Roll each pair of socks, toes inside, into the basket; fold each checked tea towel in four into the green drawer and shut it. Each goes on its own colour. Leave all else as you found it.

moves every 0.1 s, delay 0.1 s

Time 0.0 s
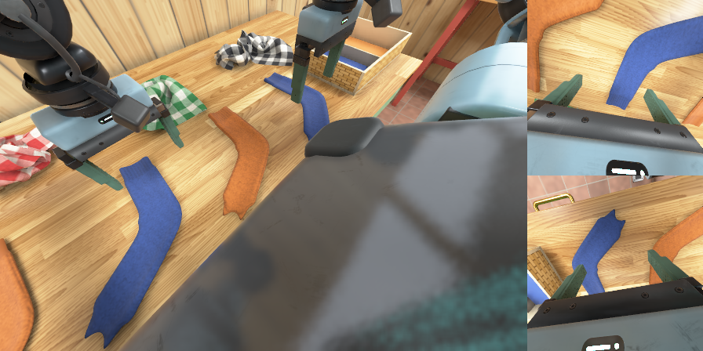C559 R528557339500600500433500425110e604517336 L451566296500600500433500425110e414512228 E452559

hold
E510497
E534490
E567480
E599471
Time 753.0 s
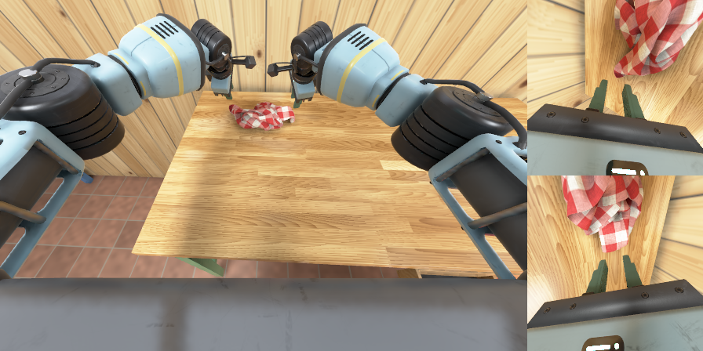C555 R530589392501590544479457588028e568544302 L472585400500584554490554417028e436537302 E500555

R501502495502485492500
R501502495501486492500
R502503496501486493500
R502503496502486493500
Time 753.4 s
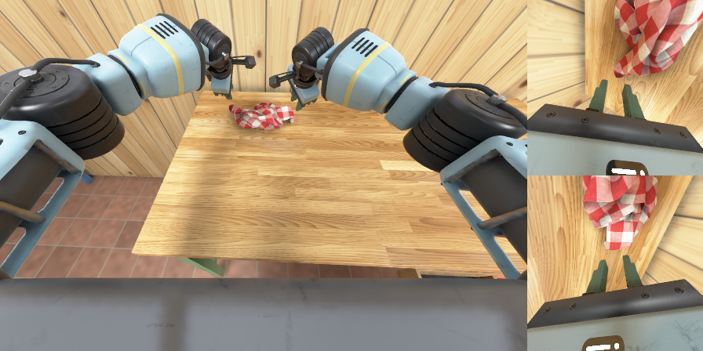C555 R530590390501589546456459580028e573544301 L472585400500584554490554417028e436537302 E500555

R501503496502486492500
R501502495502486492500
R501502495501485493500
R502504495501485493500
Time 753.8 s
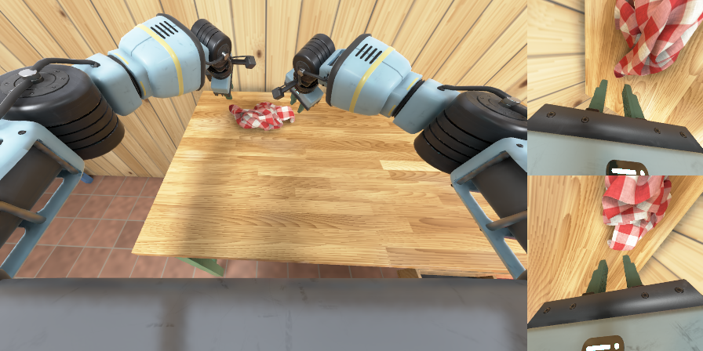C555 R531592388501587550435463566028e578545301 L472585400500584554490554417028e436537302 E500555

R501505496502486492500
R501505496502487492500
R499505497502487492500
R500506497502486491500
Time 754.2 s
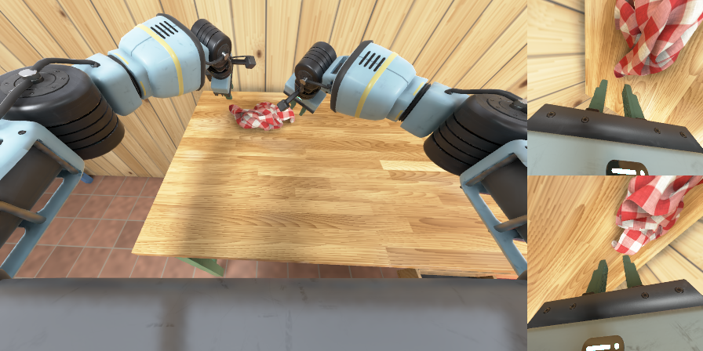C555 R531594386500586552419470550028e582545300 L472585400500584554490554417028e436537302 E500555

R500507498501486491500
R500508498501487491500
R499507498502487491500
R500507498502486492500
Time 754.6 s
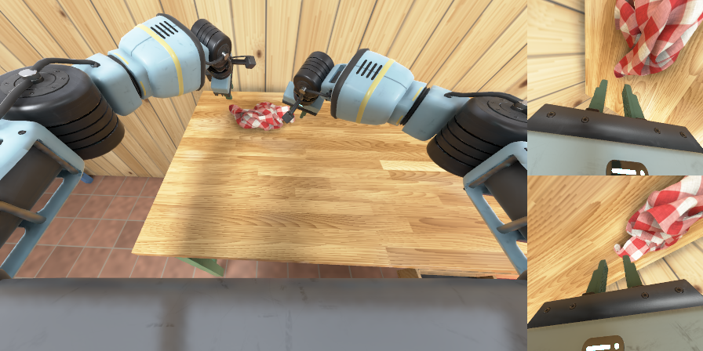C555 R531597385501584554407481531028e583546299 L472585400500584554490554417028e436537302 E500555

R500507497502486492500
R500508497502487491505
R499507497502487491500
R499506497502487492497
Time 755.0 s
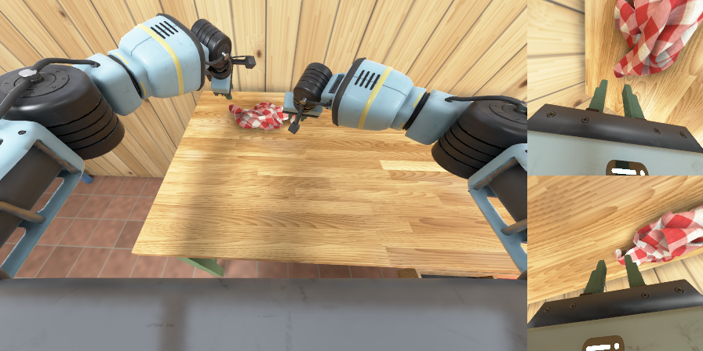C555 R531600384501582557401493511033e585546299 L472585400500584554490554417028e436537302 E500555

R499504498501492495500
hold
hold
hold
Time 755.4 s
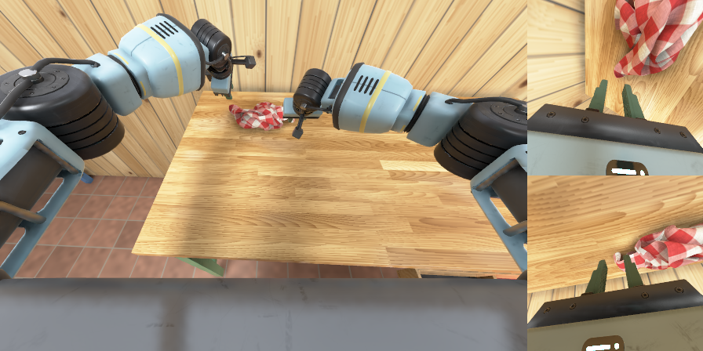C555 R531601383500581558400500501030e586546299 L472585400500584554490554417028e436537302 E500555

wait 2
R499502506499500500500
R499504513
R498506515498500500500
R498507515
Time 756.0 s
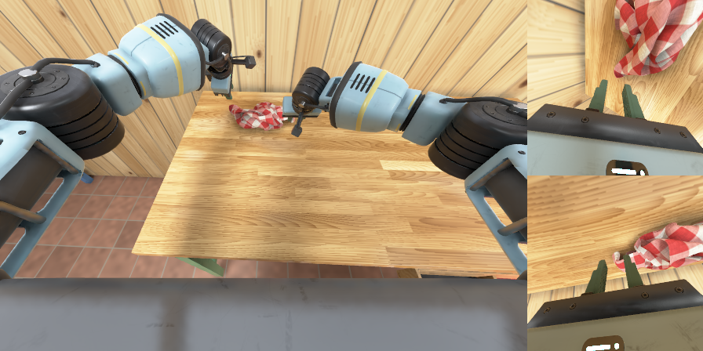C555 R531602386500582557400499501030e583547299 L472585400500584554490554417028e436537302 E500555

R499507514499500500500
R500507514499500499500
R499507513499500500500
R500509512499500500500
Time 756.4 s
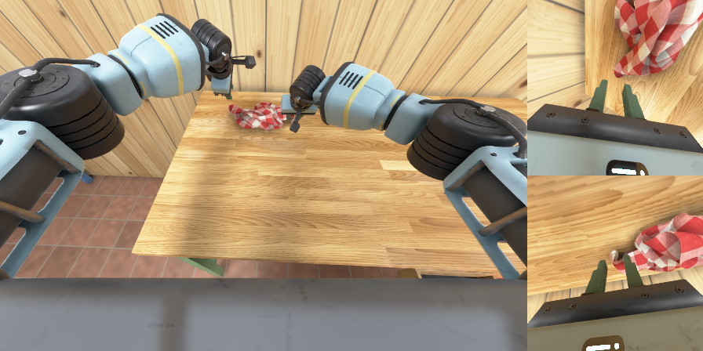C555 R530605392500583555400500501030e575549301 L472585400500584554490554417028e436537302 E500555

R501512511
R500512509
R500508505
hold
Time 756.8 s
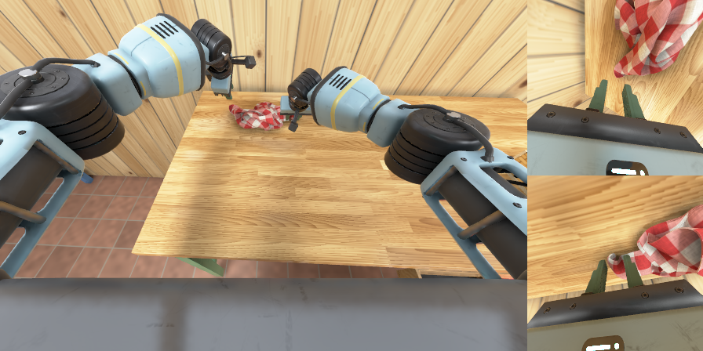C555 R530610397500584554400500501030e568552301 L472585400500584554490554417028e436537302 E500555

hold
R501500500500500500494
hold
hold
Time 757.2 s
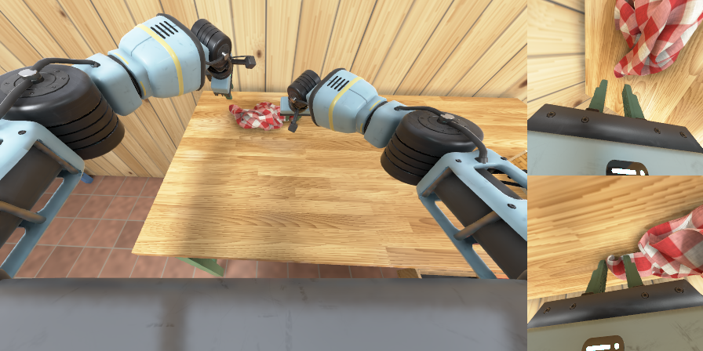C555 R530610397500584554400500501024e567552301 L472585400500584554490554417028e436537302 E500555

hold
R500500500500500500495
hold
hold
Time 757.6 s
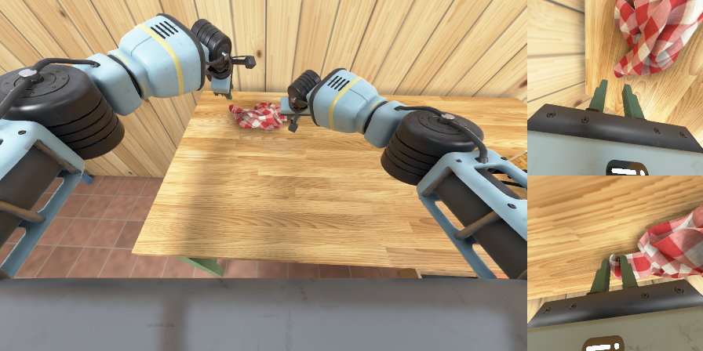C555 R530610397500584554400500501019e567552301 L472585400500584554490554417028e436537302 E500555

hold
R500500500500500500495
hold
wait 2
R500500500500500500496
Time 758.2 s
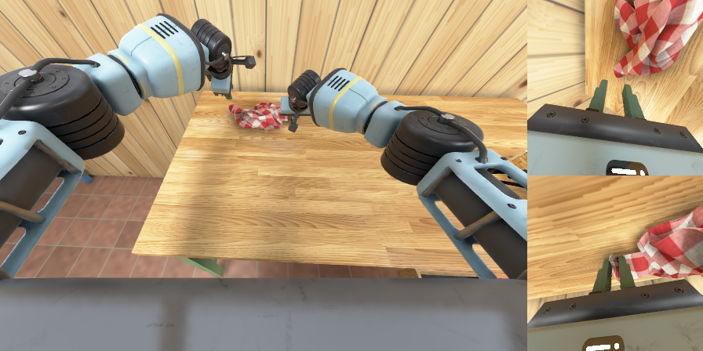C555 R530610397500584554400500501014e567552301 L472585400500584554490554417028e436537302 E500555

hold
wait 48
R500500500500500500497
R500500500500500500497
hold
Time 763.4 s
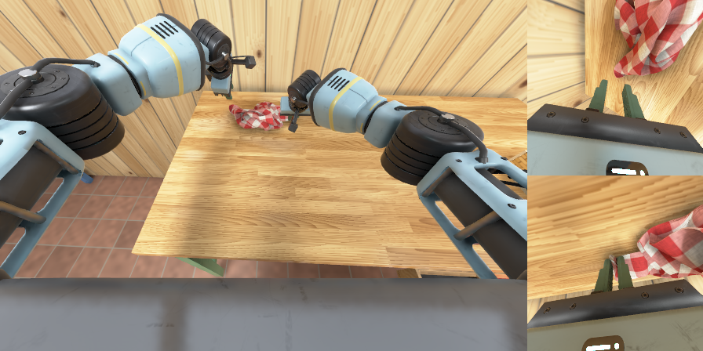C555 R530610397500584554400500501005e567552301 L472585400500584554490554417028e436537302 E500555

hold
R500500500500500500495
hold
hold
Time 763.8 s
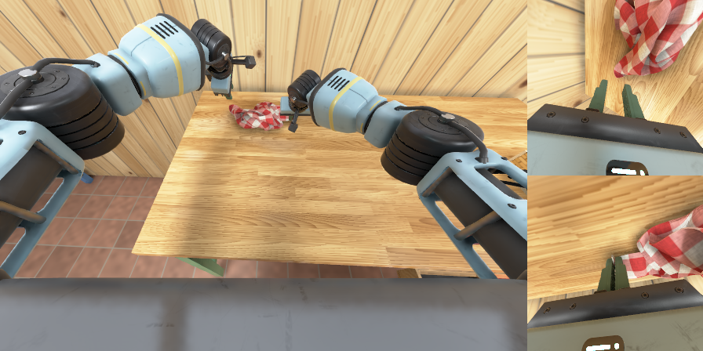C555 R530610397500584554400500501004e567552301 L472585400500584554490554417028e436537302 E500555

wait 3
R500490498 L492496488500500500504
R499479495 L483491475499499500507
R498472492 L478489470499499499500e451483491
R498472491 L482490471
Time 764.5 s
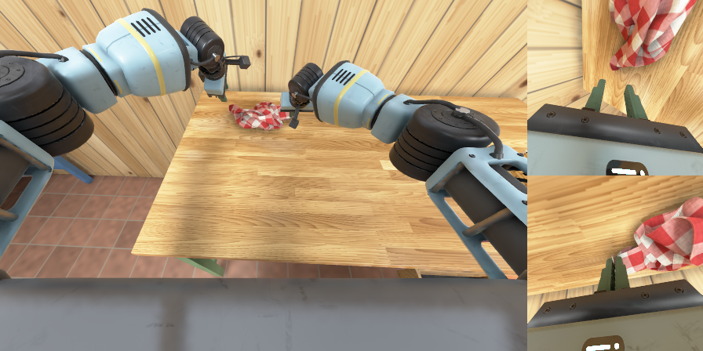C555 R530604396500584555400500501004e570550301 L468583393500584554491554416035e426535301 E500555

R499469489500502502500 L486491473499498496500
R500466486500505503500 L489492474500497492504
R498464484501506504500 L490492475501496490500
R496464483501506504500 L491492477501496490500
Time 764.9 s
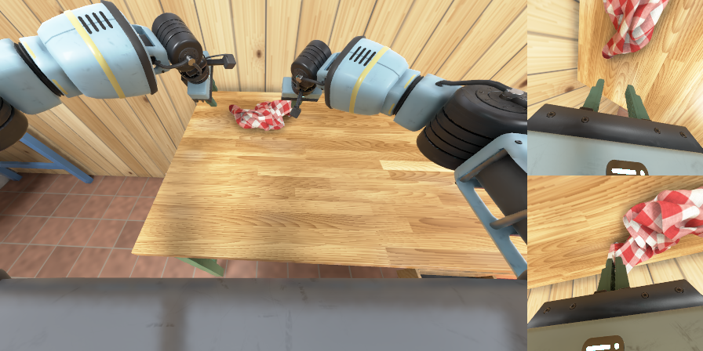C555 R529590390500583555400497505004e577542301 L462579382505584555498555416039e409530295 E500555

R496465482501505504500 L492493479501496490500
R495465482500505504500 L493493479502496490504
R495465482500506504500 L493494478502497490500
R495465483501506504500 L493494478501497490500
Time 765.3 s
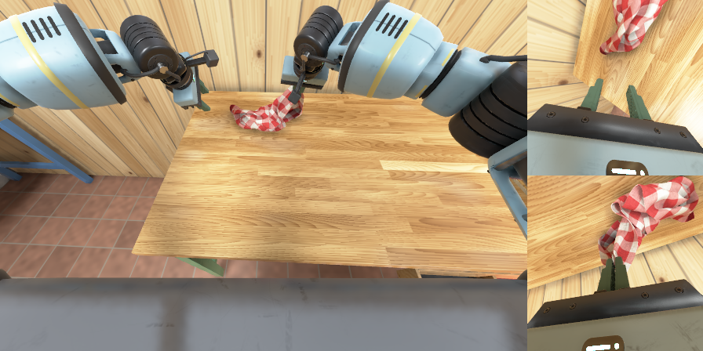C555 R527575383500583556401490513004e584535299 L458576372514580558511557418043e395530289 E500555

R495464484501506503500 L494494479501496490500
R496462485501506504500 L495494479501496490504
R497463485503506504500 L498494479500496489500e481501484
R498465485504505504500 L502493480499497488500
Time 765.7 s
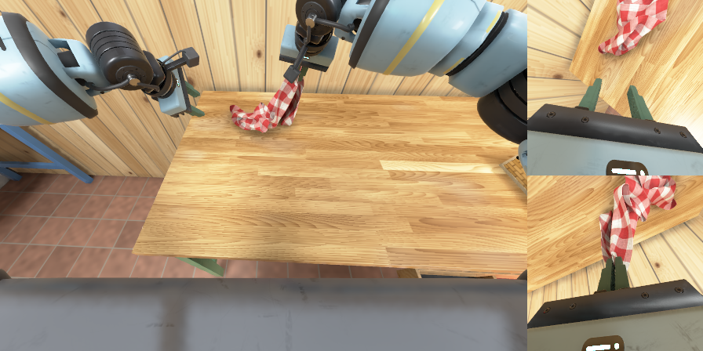C555 R526559376500581558404484522004e586527298 L456573363523577560525555420047e385532281 E500555

R498465485505505504500 L504493480498497487500
R499463486506505505500 L504494481498497486504
R498463486506505505500 L503496481498497487500
R497463486506505504500 L504495481498497487500
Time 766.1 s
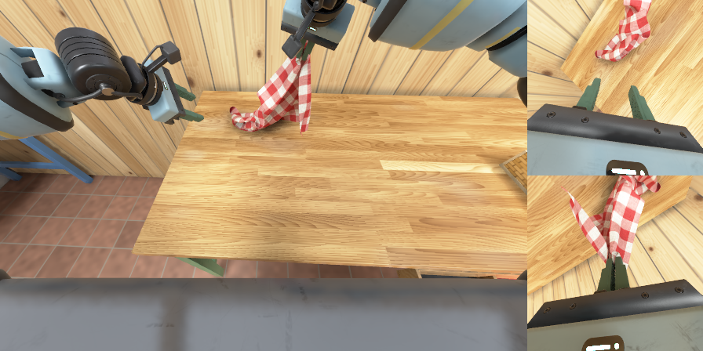C555 R525543369499576565407476527004e589520296 L457570354535572560539547421051e378533275 E500555

R499461486506506504500 L504495480498497487500
R500460486505505505500 L504495479499498487504
R500460486505505505500 L505495479499498487500
R500462486506505504500 L506495479498497487500
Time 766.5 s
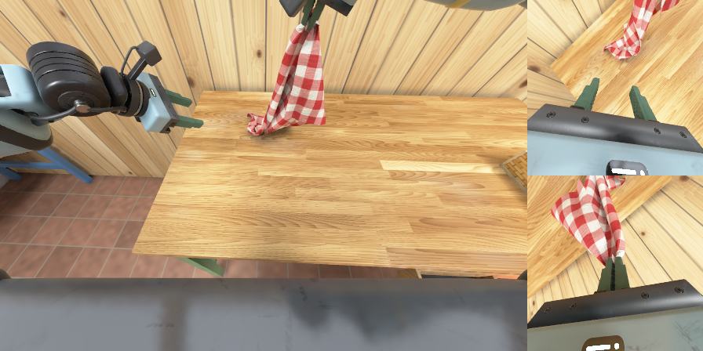C555 R524526363499570571411467532004e591513293 L459568345546566560550537422055e372536268 E500555

R499462488507505504500 L507495482497497487500
R499461489508504505500 L509496484497498488500e493501490
R498461491508503505500 L511496486497498488500
R500460493508504505500 L513495486497498488505
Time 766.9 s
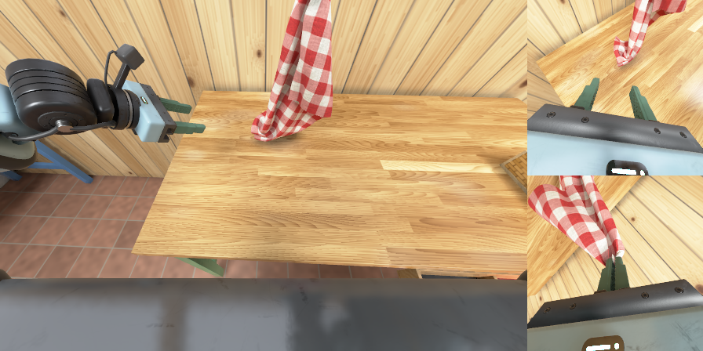C555 R524509357500562578416458533004e590505290 L463566337555558560559523423055e368538263 E500555

R499458494508504505500 L513495487496498488500
R498457493509503505500 L511495487496498488500
R499458493509503505500 L511496487497498488500
R501461494508503504500 L511495487497498489500
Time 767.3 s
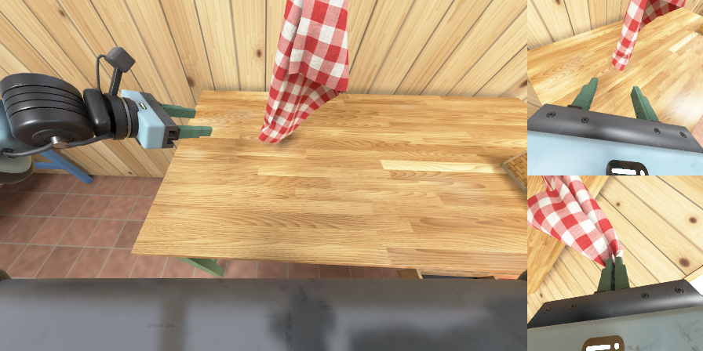C555 R524490354500552585421448532004e589498287 L468564331563551559565508424060e367540260 E500555

R501475497505502503500 L507497491498498493500
R500491499 L503499497
hold
L500500501
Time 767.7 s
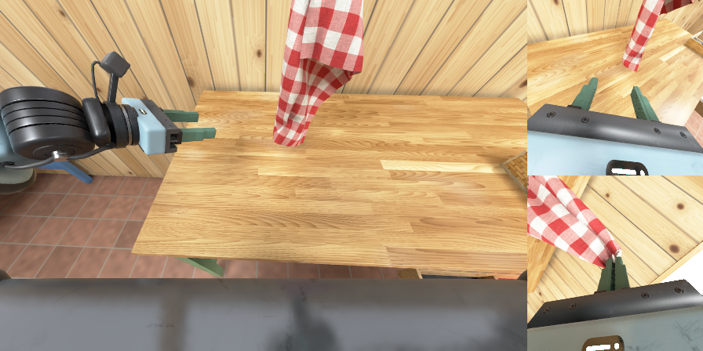C555 R524482353500547588423443530004e587494284 L470563328566547559567500426060e366542259 E500555

hold
hold
hold
hold
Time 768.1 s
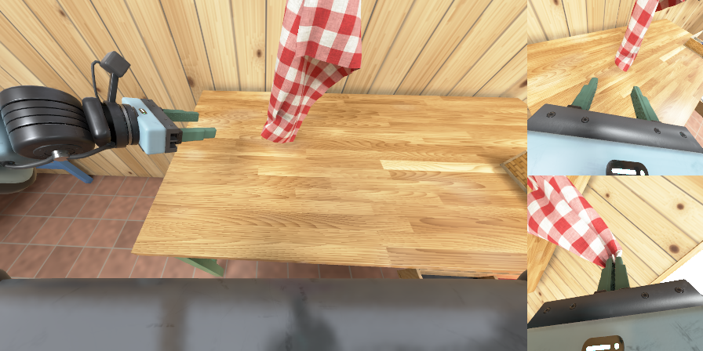C555 R524482353500547588423443530004e587494284 L470563329566547559567500426060e366541260 E500555

hold
hold
hold
hold
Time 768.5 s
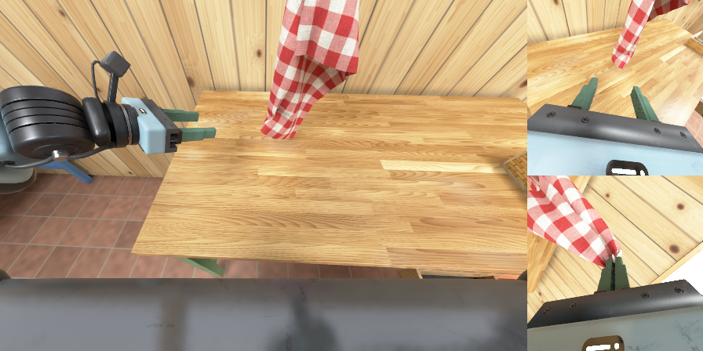C555 R524482353500547588423443530004e587494284 L470563329566547559567500426060e366541260 E500555

hold
hold
hold
hold
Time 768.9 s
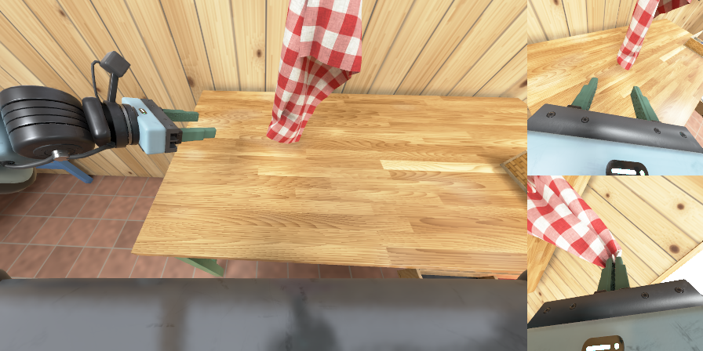C555 R524482353500547588423443530004e587494284 L470563329566547559567500426060e366541260 E500555

hold
hold
hold
hold
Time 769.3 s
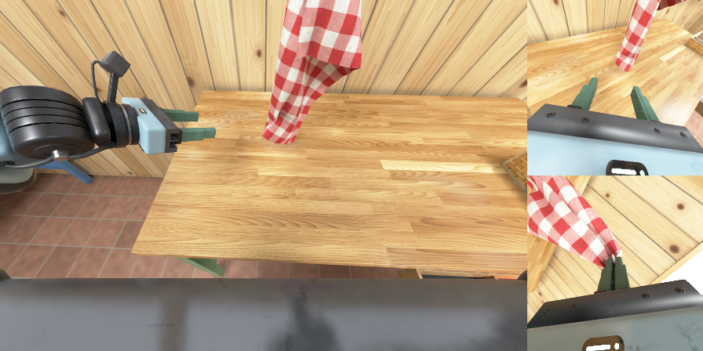C555 R524482353500547588423443530004e587494284 L470563329566547559567500426060e366541260 E500555

hold
hold
hold
hold
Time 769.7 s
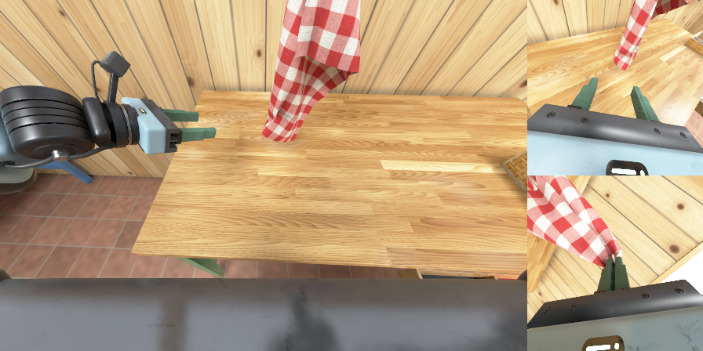C555 R524482353500547588423443530004e587494284 L470563329566547559567500426060e366541260 E500555

hold
hold
hold
hold
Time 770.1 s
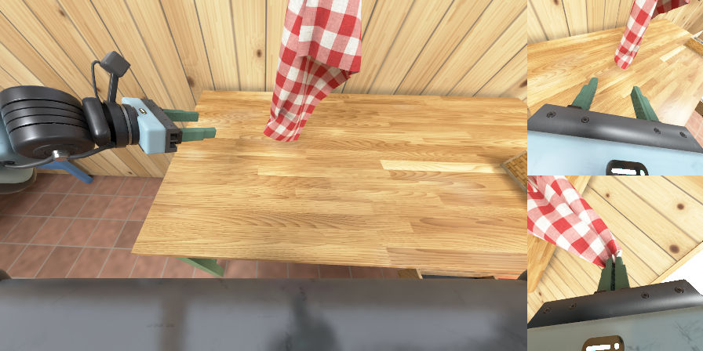C555 R524482353500547588423443530004e587494284 L470563329566547559567500426060e366541260 E500555

hold
hold
hold
hold
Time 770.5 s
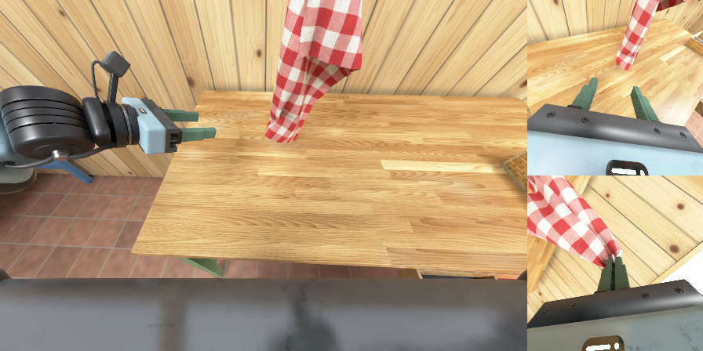C555 R524482353500547588423443530004e587494284 L470563329566547559567500426060e366541260 E500555

hold
hold
hold
hold
